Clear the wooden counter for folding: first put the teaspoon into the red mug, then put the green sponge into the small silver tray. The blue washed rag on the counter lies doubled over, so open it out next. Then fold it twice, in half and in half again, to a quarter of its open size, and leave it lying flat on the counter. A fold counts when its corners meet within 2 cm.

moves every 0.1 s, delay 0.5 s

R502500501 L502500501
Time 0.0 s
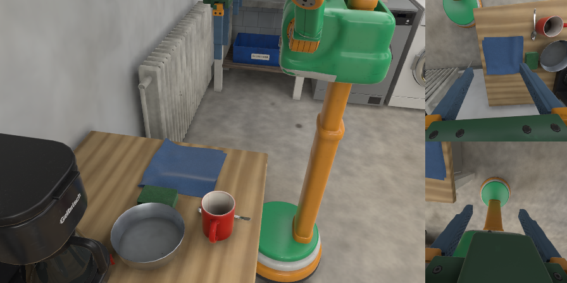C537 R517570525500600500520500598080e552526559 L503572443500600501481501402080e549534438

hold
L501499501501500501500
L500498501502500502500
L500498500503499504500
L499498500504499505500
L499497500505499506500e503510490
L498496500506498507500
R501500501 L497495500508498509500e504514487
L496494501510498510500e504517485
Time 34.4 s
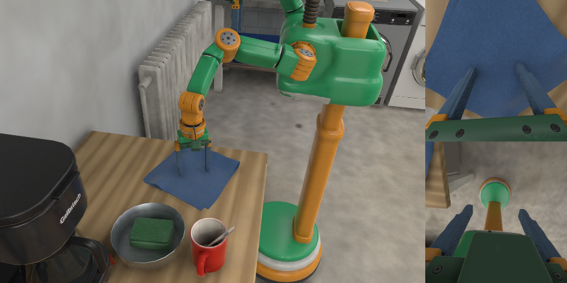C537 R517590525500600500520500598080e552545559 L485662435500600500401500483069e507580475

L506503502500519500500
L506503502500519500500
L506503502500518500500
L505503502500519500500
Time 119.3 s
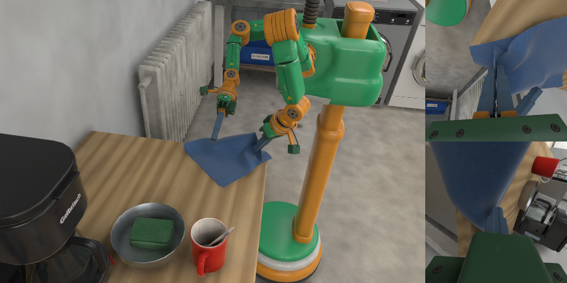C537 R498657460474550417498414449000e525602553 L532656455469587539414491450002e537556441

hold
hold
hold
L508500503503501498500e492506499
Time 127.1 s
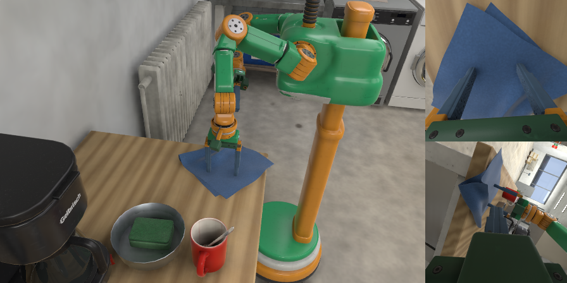C537 R518641489497534406551420469000e532602590 L504662431500600500402500520070e510572472

R500500499501483546500
R501500499501483546500
R501500499501483547500
R501500499501483546500
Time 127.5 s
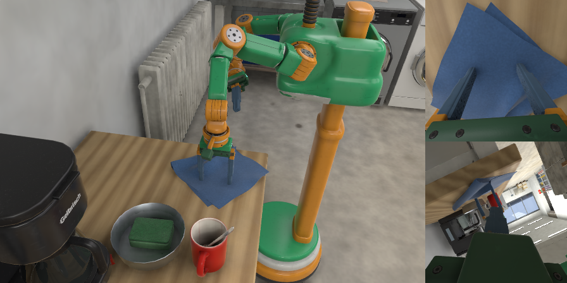C537 R518642489497534406596474488000e532604591 L499662424500600500402500520070e509576466

R500501500501483545500
R500501500501483546500
R501500499501484546500
R501500499501484547500
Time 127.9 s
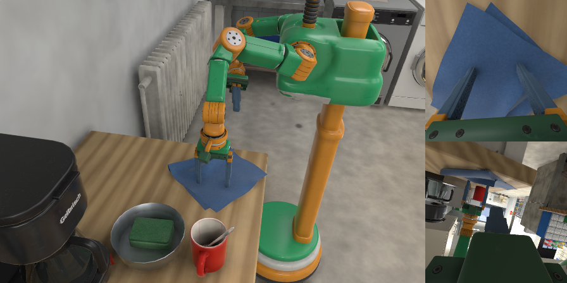C537 R518641488497534406593536510000e534607591 L498662423500600500402500520070e509577465

R501500499501484543500
R500500499500490527500
R500500499500497509500
hold
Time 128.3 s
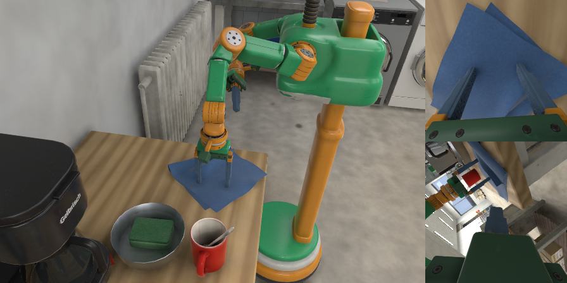C537 R518642489497534406544585530000e536613592 L498662423500600500402500520070e509577465

hold
hold
hold
R500501498
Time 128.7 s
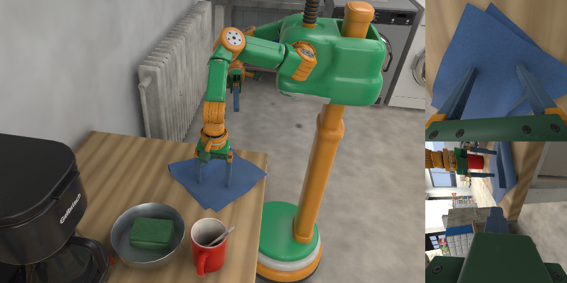C537 R518642489497534406500594534000e538616592 L498662423500600500402500520070e509577465

R499501497
R500500498
hold
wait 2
L504503500500493500500
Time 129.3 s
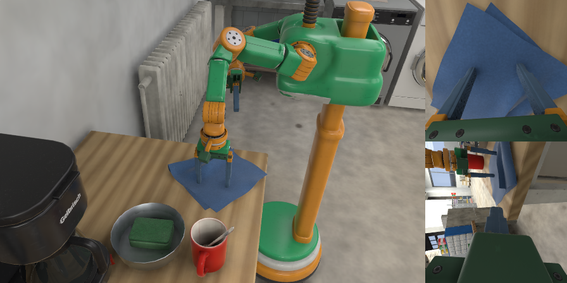C537 R518642488497534406501594534000e537616591 L498662423500600500402500520070e509577465

L508503501500486500500
L511503502500483500500
L512503503500482500500
L513503504501482500500
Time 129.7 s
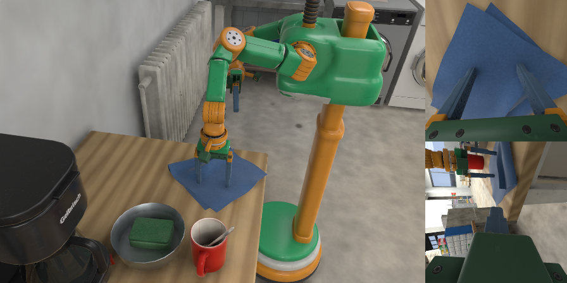C537 R518642488497534406501594534000e537616591 L498662423500600500402500520070e509577465

L513503504501482500500
L514503504501482500500
L515503505500482500500
L517503506500483500500
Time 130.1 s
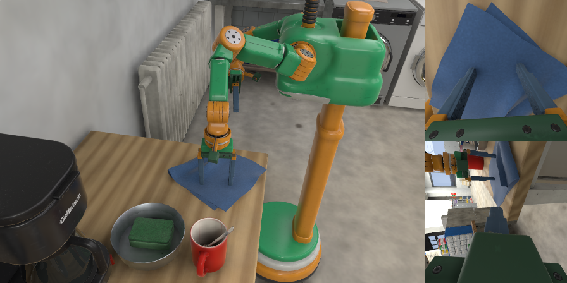C537 R517642488497534406501594534000e537616591 L502662424500600499400500497070e509576467

L519503506501483500500e502496499
L521503506501484500500e502495498
L522503507500487500500e502495498
L523503507500492500500
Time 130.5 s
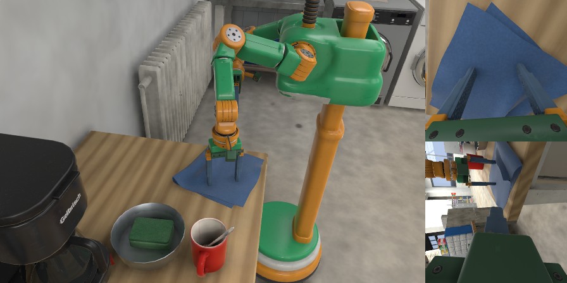C537 R517642488497534406501594534000e537616591 L508662425500600499405499469070e509575468

L522503507
L515503504
hold
hold
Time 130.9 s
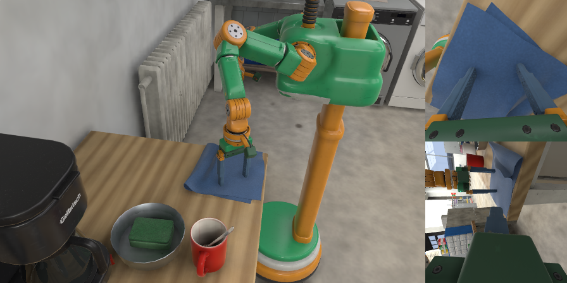C537 R517642488497534406501594534000e537616592 L516662428499600499413499450070e510572468

hold
R512515493498498500540 L503488498500503503490
R523529487496497500540 L506475496500506506490
R528533484495497500540 L509479495500510509486
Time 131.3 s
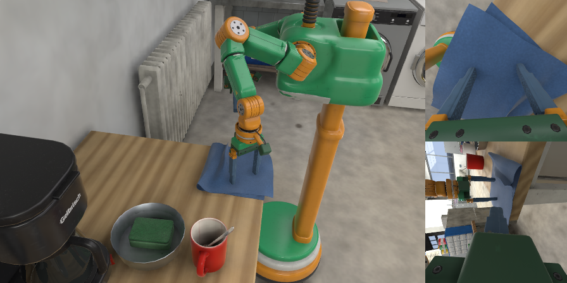C537 R517642488497534406501594534000e537616591 L521662429500600499414499449070e511571467

R527531485496497500529 L511490494500513510500
R522526483498497500500 L511496493500514511500
R517520481499497500500 L510498493499514511500
R514516480499498500500 L510499494499513511500
R512513481499498500500 L511498495499513512500
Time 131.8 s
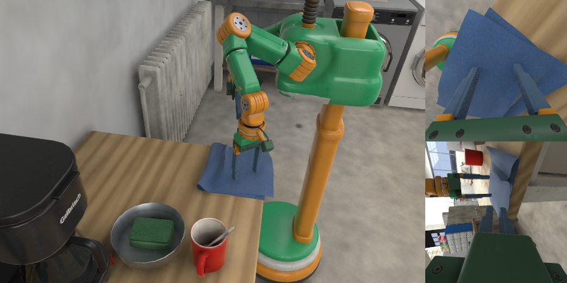C537 R525651483501529404500596529040e542626588 L523655427492600500410492457060e514564465

R508508489 L513498495498513512500
L514499495498513512500
L514500496498512513500
L515501496498511514500
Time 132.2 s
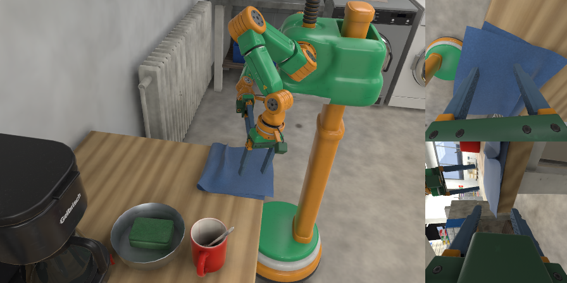C537 R533661474505526404499597526050e547635579 L527654424475597503406476476049e522560452

L517502496497510514500
L518504497497510514500e522526472
L518507498497509515500e519536473
L516512498497507516500e519544475
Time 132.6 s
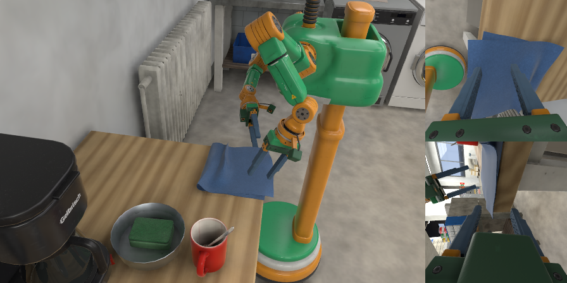C537 R535663471506525403499597525050e548637576 L533653421457590507410457495049e532562439

L513524498499505516500e524555478
L510533499501502515500
L506524500500500509500
L502509500499499503500
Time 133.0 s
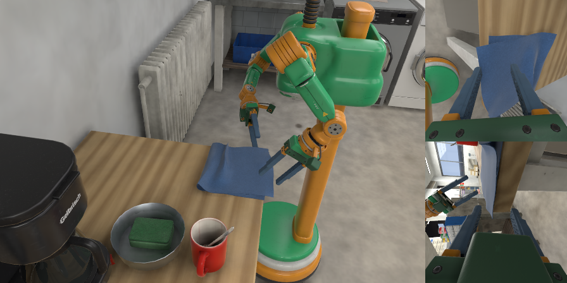C537 R535663471506526404499597526050e547637576 L540655420439579512422438510049e542573426

L500501501
hold
hold
hold
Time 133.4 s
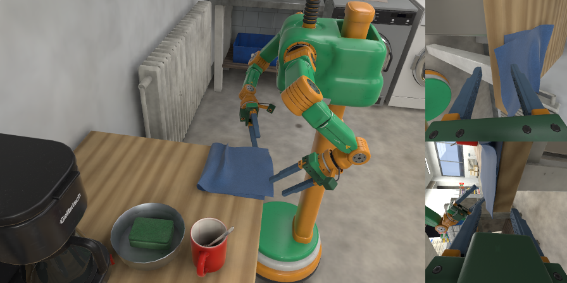C537 R535663471506526404499597526050e547637576 L544665419425564516437423513049e552594419

R501500501
R501500502
hold
hold
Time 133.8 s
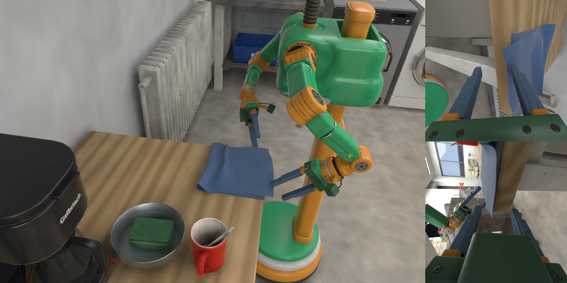C537 R535663471506526404499597526050e547637576 L544666419425564515437423513049e552595419

R500500501
hold
R501500495 L495499501
R504500485 L486498503
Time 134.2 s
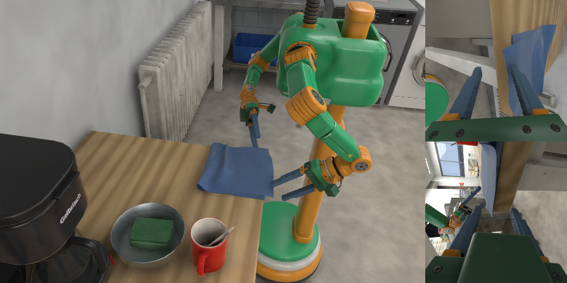C537 R535663471506526404499597526050e547637577 L544666419425564515437423513049e552595419

R505500479 L479498504
R505500477 L477498504
R504496482e485490483 L483492504
R502490491e480484492 L492482503e489486504
R500489498e484486497 L498481502
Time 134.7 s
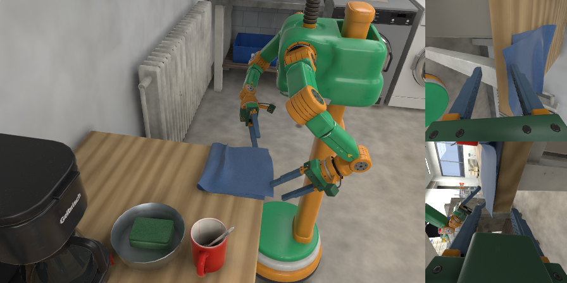C537 R536663468506526404499597526050e546637574 L541666419425564514437423513049e551592419

Re493494499
R501498501e499499499 L501498501
Re500500499
hold
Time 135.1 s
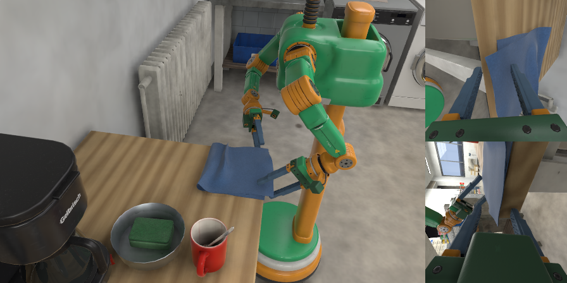C537 R537661460506526404499597526050e541633568 L534662420425564514437424513049e547585421

hold
R501500501500500500460 L501499501500500500460
R501500501500500500460 L501499501500500500460
R501499501500500500460 L501500501500500500460
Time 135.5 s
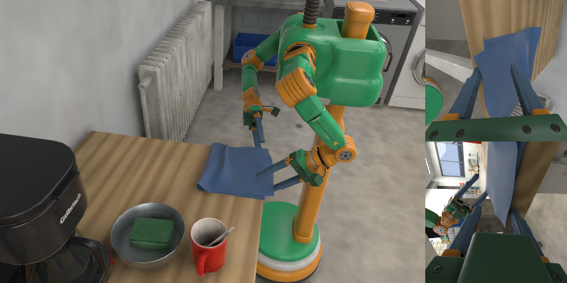C537 R537659460506526404499597525050e539632568 L534659421425564515437423513049e546584421

R500500500500500500478
hold
L501501500
L500501500
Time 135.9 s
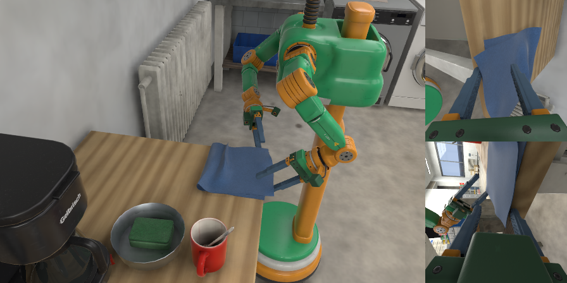C537 R537660460506526404499597526034e539632568 L534659421425564515437423513030e546584421

R501500501
hold
hold
hold
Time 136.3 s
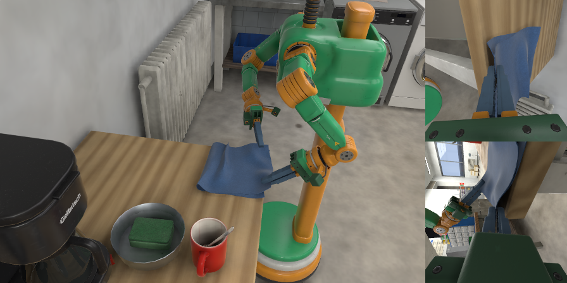C537 R537659460506525403499597525003e539632567 L534659421424564515438423513002e546584421

R500499501500500500517e502502500 L502501500500500499517
R500499503e504503502 L504500500
R500500504e504504503 L506500499
R501499505e504503503 L506499500
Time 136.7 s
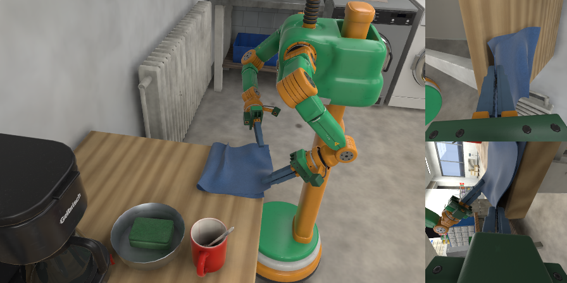C537 R537659460506525403499597525003e539632567 L534659421424564515438423513002e546584421

Re502502502 L505500501
R501500502
hold
hold
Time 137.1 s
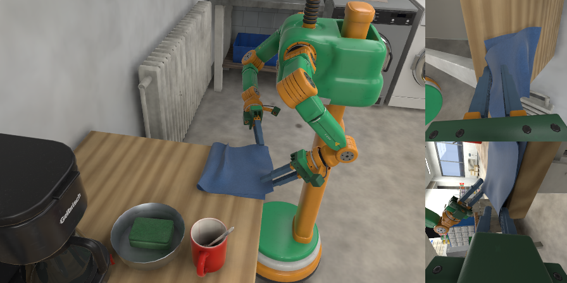C537 R537659461506526404499597526020e540633568 L535659420425564515437423513019e546585421

R500506501 L499498501500500500480
R501511501
R504509502 L500499501
R506504504 L500499501
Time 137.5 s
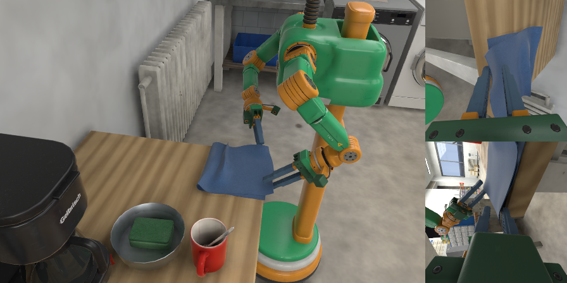C537 R537659462506526404499597526020e541633569 L536659420425564515437424513019e546586421

hold
R502499502
R501493501
R500488501
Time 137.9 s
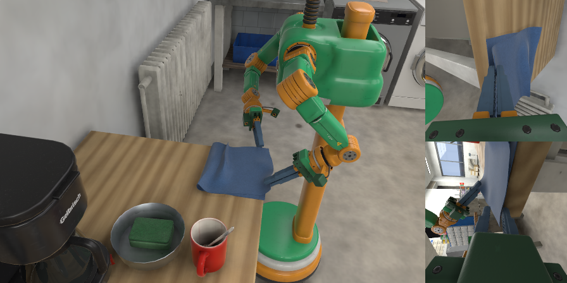C537 R538662462506525403499597525020e544636569 L536659420425565515437424513002e546585421

R500491501
hold
R501499500
R501499500500500501500
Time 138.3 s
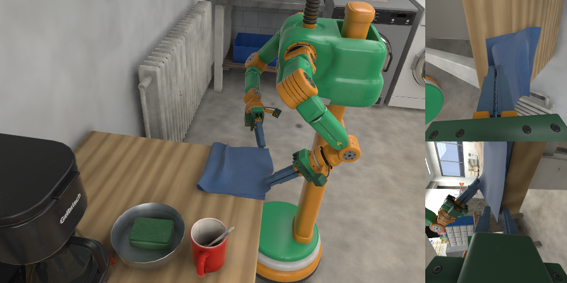C537 R539661463506526403499597526020e542634570 L536659420425564515437424513002e546585421

hold
hold
R501500500500500500480
R501499498
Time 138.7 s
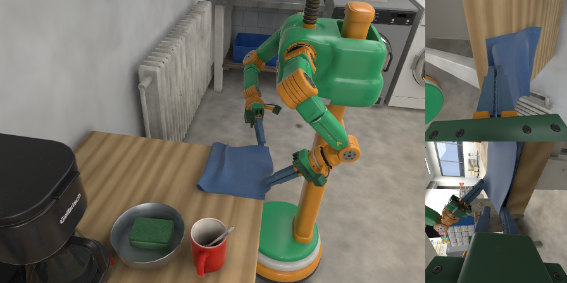C537 R538659463506526404499597526020e541633570 L536659420425564515437424513002e546585421

hold
hold
hold
hold
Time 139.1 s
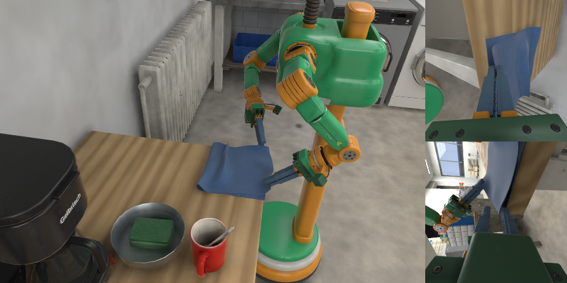C537 R539659462506526404498597526005e542634570 L536659420425564515437424513002e546585421

hold
R500495501499502493500 L500495501499500497500
R499490501499505485500 L499489501499501494500
R498487501499506482500 L497487502499501493500
R497486501498505482500 L495486502499500494500
R496486501498505483500 L494486502499500494500
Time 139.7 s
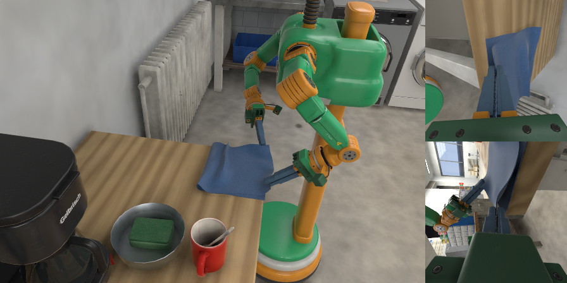C537 R539658462506526404499597526002e542634570 L536658420425565515436424513002e546585421

R495486501498506483500 L494485501499501493500
R494484501498506483500 L492484501498501493500
R493483502497505483500 L491484501498501493500
R493483502497505483500 L491484502499501493500
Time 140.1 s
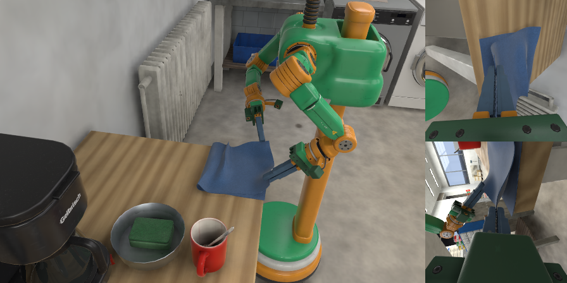C537 R537653462505522403527594523002e544636570 L534653420433573513429431515002e540576425

R492483502497506483500 L490482502499501492500
R490482501496506483500 L488481502498501492500
R488481502495506483500 L485481502498501492500
R485479503495506483500 L482480502498501491500
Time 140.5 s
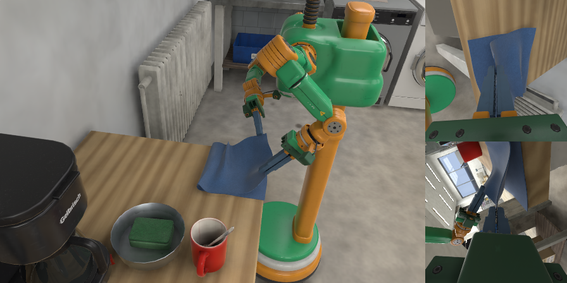C537 R534646462502519402552584517002e547638570 L530646421442580512421441517002e532568434

R483478503494506484500 L479479502497501491500
R482479503494506484500 L477478503497502492500
R480479503494506484500 L476478503498502493500
R478479503493506484500 L475478503498501493500
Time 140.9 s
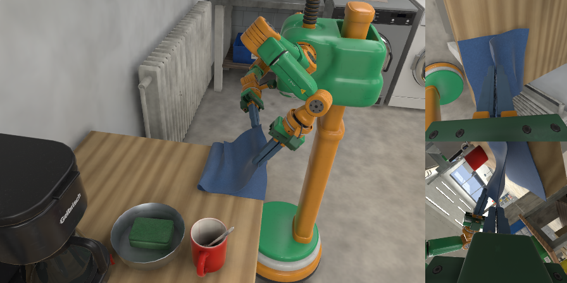C537 R529638462498513401573568507002e548639569 L524638421454588511414453520002e524562447

R476479503493506484500 L473478503498501493500
R472478504492506484500 L468478504498501494500
R469479505492507485500 L465479504499501495500
R467483506493507485500 L464482504499501495500
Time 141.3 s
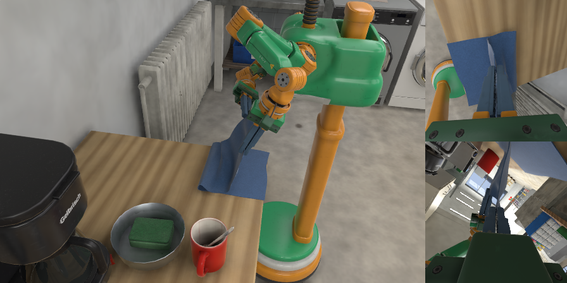C537 R521630463492507401586551497002e547639568 L515630422465593508409464523002e517562463

R465488506494507484500 L464487505498500495500
R463492507494507484500 L462492507498500496500
R463495508494506485500 L463495508499500497500
R476498506496505491500 L477497505499500498500
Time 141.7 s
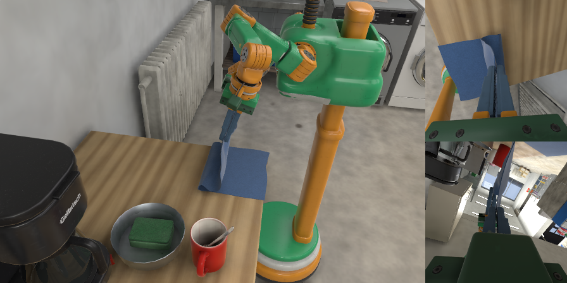C537 R507620465483498401595525484002e545637565 L499619424479598506406478526002e514564471

hold
R502500501500501500500 L501498500
R503499501
hold
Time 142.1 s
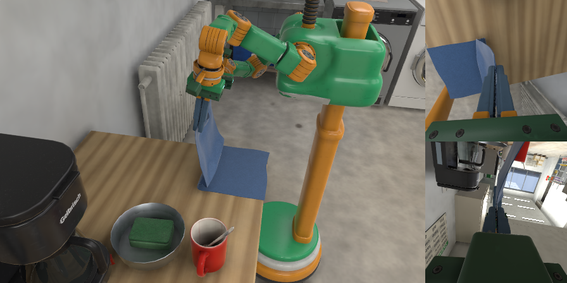C537 R491617468475495403597501475002e541634561 L483616427488599503404487526002e512568471

hold
hold
L502500501
hold
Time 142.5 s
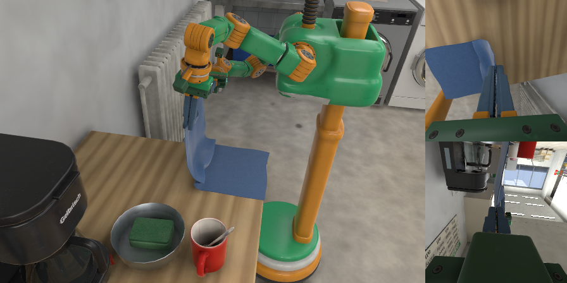C537 R491617468473495404596500473002e541634561 L482616427487599503404486526002e512568470

hold
hold
hold
hold
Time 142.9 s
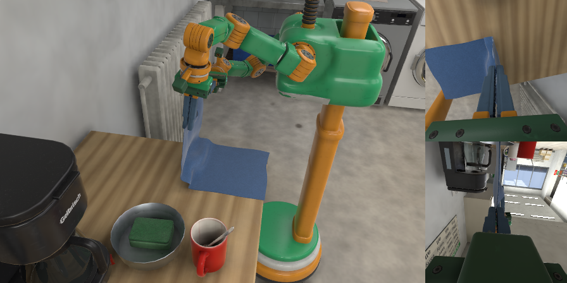C537 R490617468473495404596500473002e541634561 L482616427487599503404486526002e512568470

hold
hold
hold
hold
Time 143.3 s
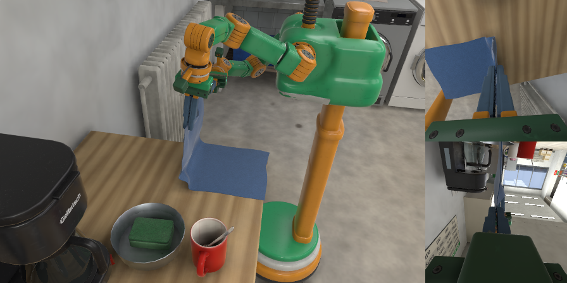C537 R490617468473495404596500473002e541634561 L482616427487599503404486526002e512568470

hold
hold
hold
hold
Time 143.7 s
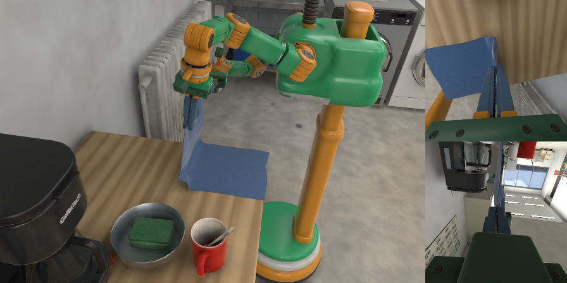C537 R490617468473495404596500473002e541634561 L482616427487599503404486526002e512568470

hold
hold
hold
hold
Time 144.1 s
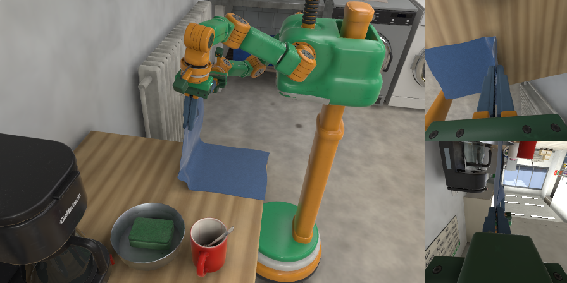C537 R490617468473495404596500473002e541634561 L482616427487599503404486526002e512568470

R503500501500500501500 L504500500500500501500
R514505498503498507500 L514504498501500503500
R526509496506496513500 L526509496502500505500
R532512495508496516500 L532512495502500506500
R532514495508495517500 L532514496501500506500
R530517495508495517500 L531517496502500507500
R528518495507496517500 L529519496502500508500
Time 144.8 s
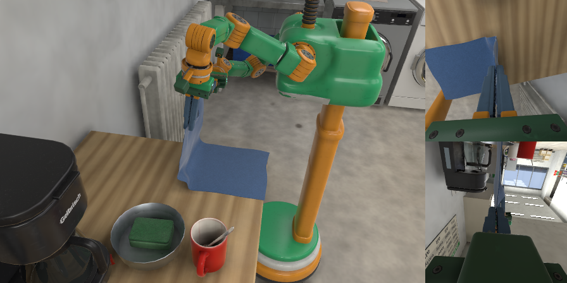C537 R492618467475495403597505474002e541634562 L484617426484599504405484526002e512568471

R527519495506496517500 L528520495502500509500
R526521496507496518500 L527521496503500509500
R524520496507496518500 L525521497503500509500
R523521496506497518500 L524520497503500510500
